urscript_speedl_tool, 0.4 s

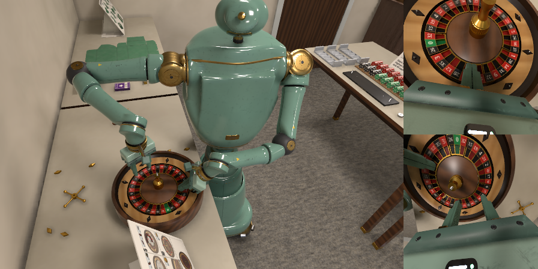R -201 746 605, 0 100 1, -74 0 -68, 47. L -58 860 604, -66 75 2, 3 1 100, 0. Base. Camera 1754, 2 68 73, 100 -3 0

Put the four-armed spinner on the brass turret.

speedl(in_tool([-0.132, 0.169, 0.013, 0.00, 0.01, 0.28]), a=5) # right
rq_move(147) # right
speedl(in_tool([0.000, 0.000, 0.000, 0.00, 0.00, 0.00]), a=5) # left
rq_move(255) # left
set_base([0.000, 0.000, 0.000])
